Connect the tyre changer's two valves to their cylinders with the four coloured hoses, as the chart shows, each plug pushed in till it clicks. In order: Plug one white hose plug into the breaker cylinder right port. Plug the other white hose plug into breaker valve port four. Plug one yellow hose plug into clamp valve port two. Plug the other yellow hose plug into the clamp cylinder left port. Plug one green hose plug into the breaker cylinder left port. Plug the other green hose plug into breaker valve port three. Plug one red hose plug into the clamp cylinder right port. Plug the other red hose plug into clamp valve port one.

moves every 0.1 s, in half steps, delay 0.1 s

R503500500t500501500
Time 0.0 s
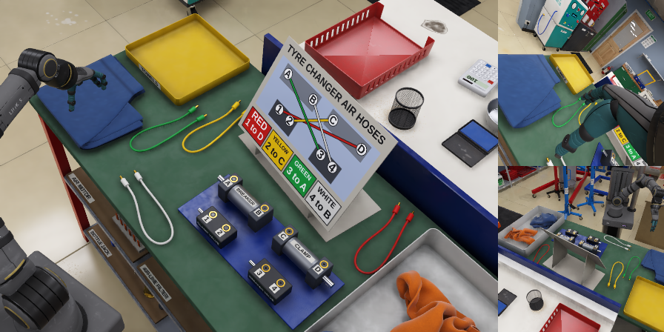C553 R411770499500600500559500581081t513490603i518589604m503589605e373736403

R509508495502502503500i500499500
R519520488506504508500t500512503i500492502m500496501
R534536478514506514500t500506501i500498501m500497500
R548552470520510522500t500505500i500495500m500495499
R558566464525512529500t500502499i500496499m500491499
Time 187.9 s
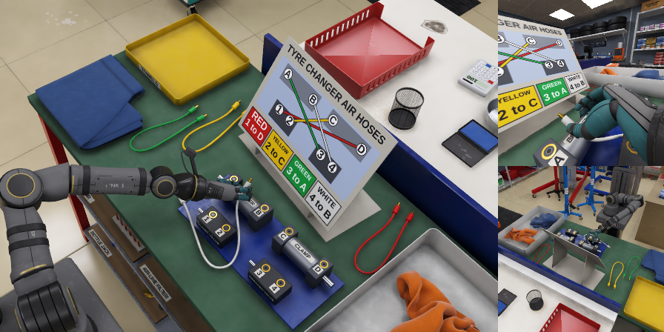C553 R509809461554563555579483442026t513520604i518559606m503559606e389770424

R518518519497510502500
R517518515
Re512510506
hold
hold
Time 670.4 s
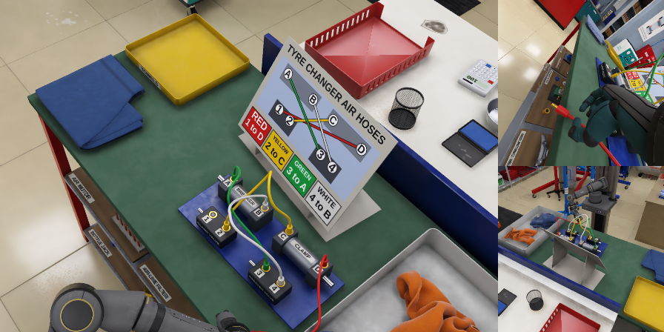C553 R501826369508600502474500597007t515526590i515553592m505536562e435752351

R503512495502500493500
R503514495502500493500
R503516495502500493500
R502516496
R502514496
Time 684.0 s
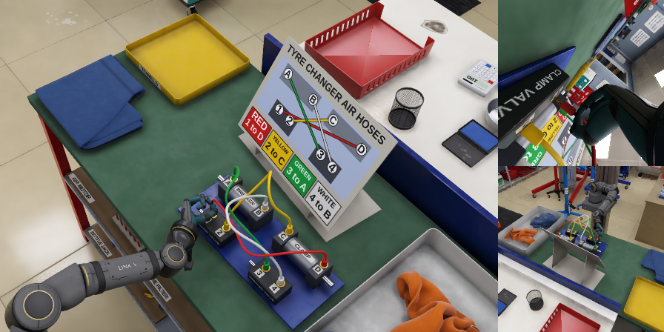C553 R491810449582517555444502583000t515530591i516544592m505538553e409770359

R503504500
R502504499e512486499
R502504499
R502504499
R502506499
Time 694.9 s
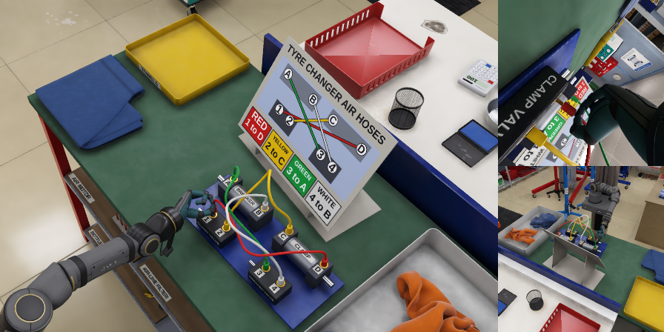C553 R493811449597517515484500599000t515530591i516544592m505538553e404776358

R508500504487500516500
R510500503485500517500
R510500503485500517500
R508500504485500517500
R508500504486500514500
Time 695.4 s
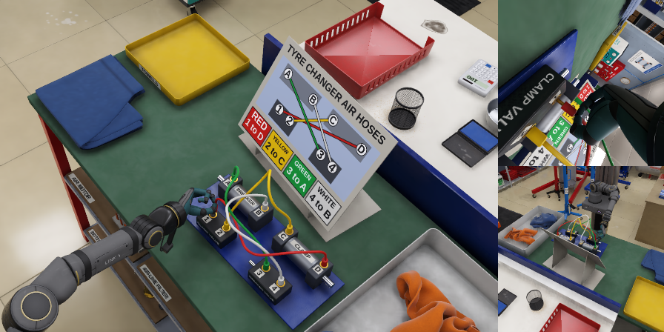C553 R494811450595527514484507598000t515530591i516544592m505538553e408772359

R507500505487500513500
hold
hold
hold
hold
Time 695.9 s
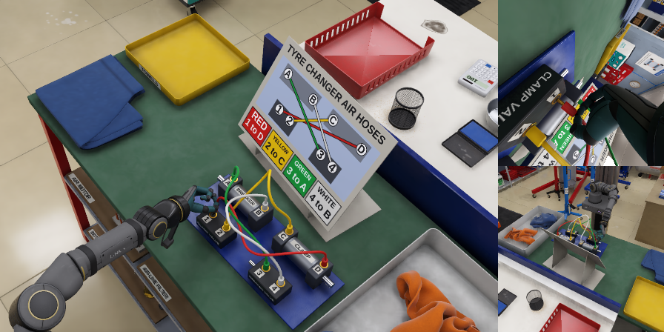C553 R495812451593535511483513598000t515530591i516544592m505538553e411771359

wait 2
R502496499
R502494499
R502492496
R501492494
R498494494
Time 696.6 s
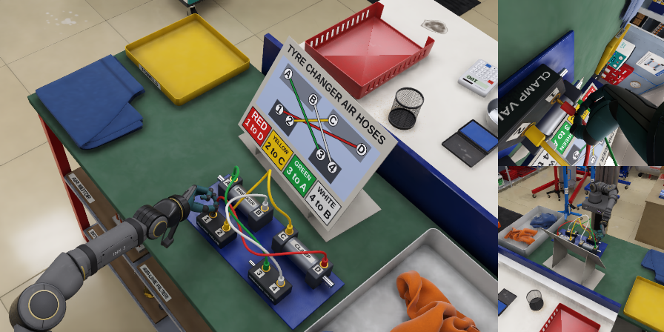C553 R495811451593535511483513598000t515530591i516544592m505538553e411770359

R496496495
hold
hold
hold
hold
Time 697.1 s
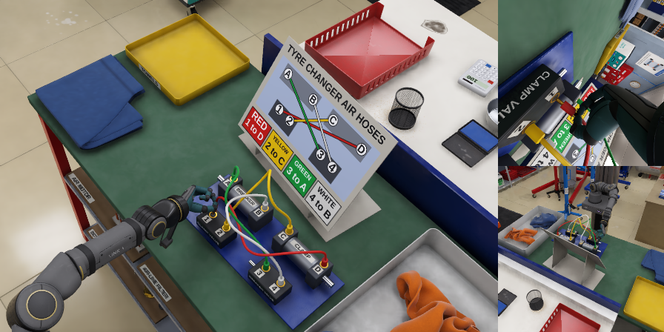C553 R494811450593535511483513598000t515530591i516544592m505538553e410769358

R500500497
R498500497
R498502497
hold
R500502497
R500504497
R500504497
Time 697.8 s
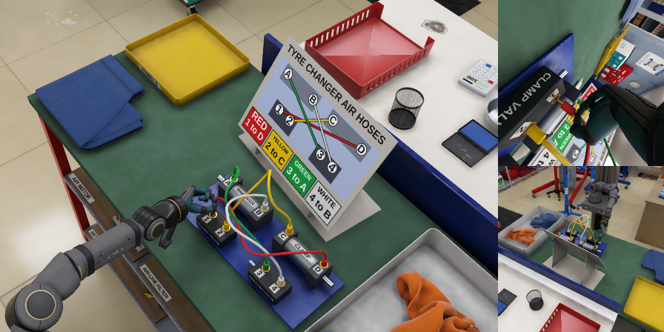C553 R494811450593535511483513598000t515530591i516544592m505538553e410769358

R502506499
hold
R502506499
hold
hold
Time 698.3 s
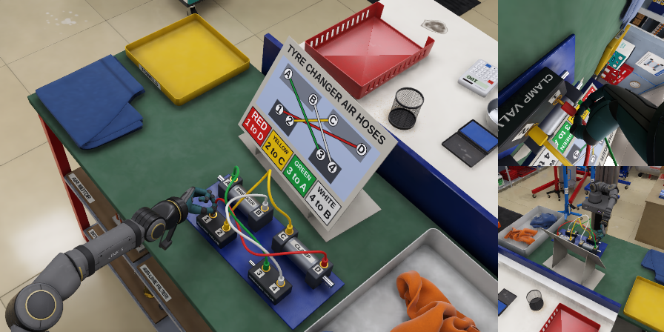C553 R494812450593535511483513598000t515530591i516544592m505538553e410769358

R502498499
hold
hold
hold
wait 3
R501500502
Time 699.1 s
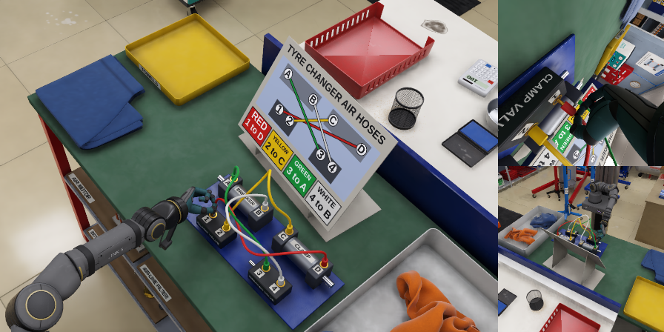C553 R494812450593535511483513598000t515530591i516544592m505538553e410769358

hold
R504500502
hold
R506500501
hold
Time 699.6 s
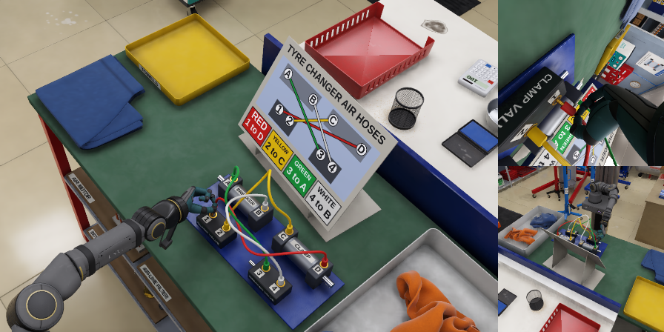C553 R494812450593535511483513598000t515530591i516544592m505538553e410770359

R503500500
hold
hold
hold
R503500500
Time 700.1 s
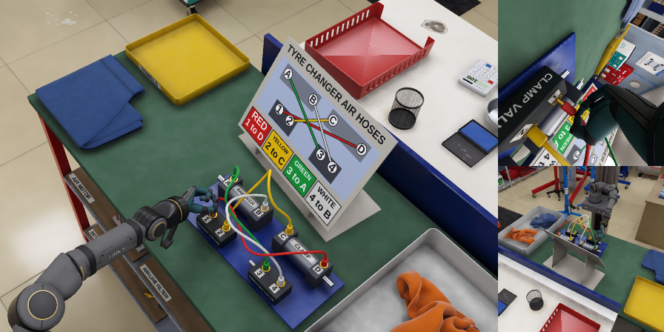C553 R494812451593535511483513598000t515530591i516544592m505538553e411770359

hold
R504500502
hold
hold
hold
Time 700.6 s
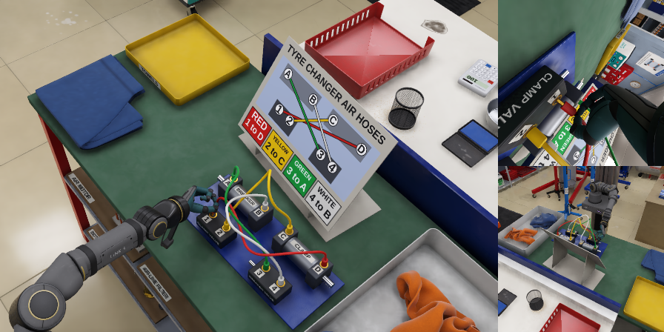C553 R494812451593535511483513598000t515530591i516544592m505538553e411771359

R502498499
hold
R502496499
hold
hold
hold
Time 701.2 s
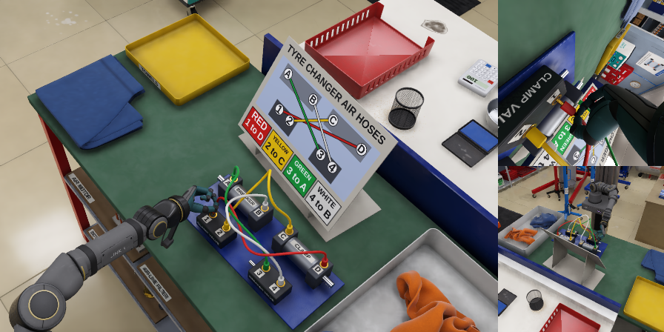C553 R494812451593535511483513598000t515530591i516544592m505538553e411771359

hold
hold
hold
R499500498
R499502498502500499500
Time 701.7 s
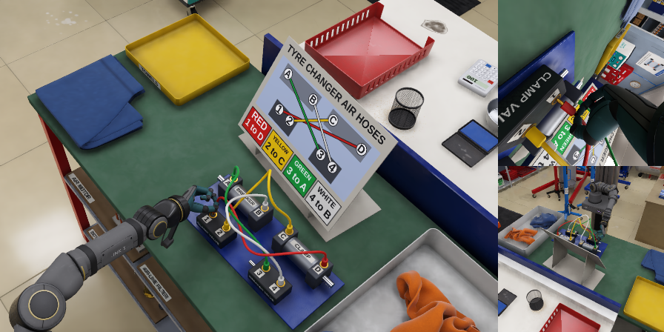C553 R495812451593535511483513598000t515530591i516544592m505538553e411771359

R499502496505500496500
R497502492507500492500
R495502491510500490500
R494502489511500489500
R493502491513500487500
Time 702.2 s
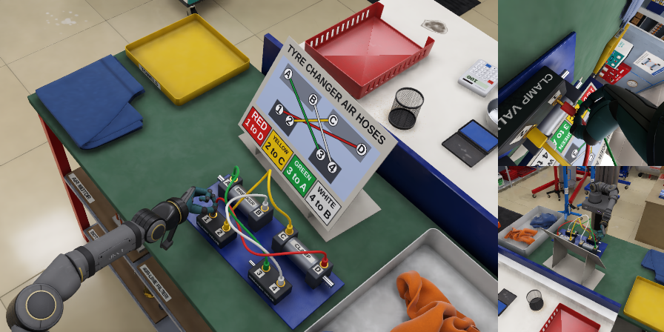C553 R494812450594532512484511598000t515530591i516544592m505538553e409771359

R493502491513500487500
R493502491513500487500
R493502491513500487500
R495504491511500489500
R497504492510500490500
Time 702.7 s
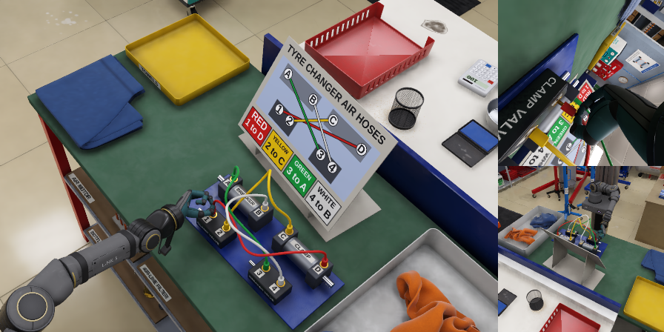C553 R492812449596523515484504599000t515530591i516544592m505538553e405773358

R498506494e494506499
hold
hold
R504504499
hold
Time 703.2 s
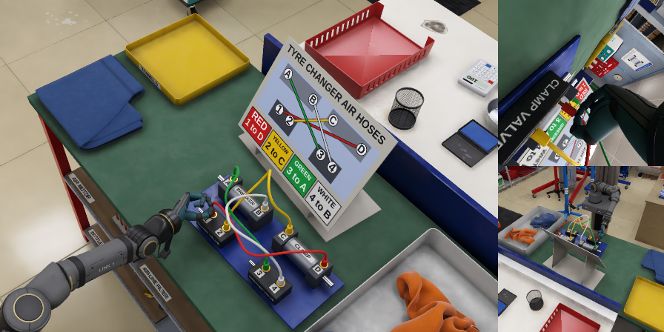C553 R491812448597518516484500599000t515530591i516544592m505538553e404775358

hold
hold
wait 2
R503504498
R504506499
R504508499
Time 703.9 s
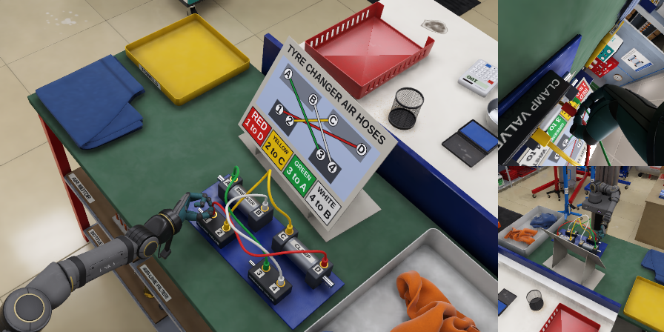C553 R492812448597517515484500599000t515530591i516544592m505538553e404775358

R504510499i501493496e508496501
R502508499
R502510499
R502512499
R502514499
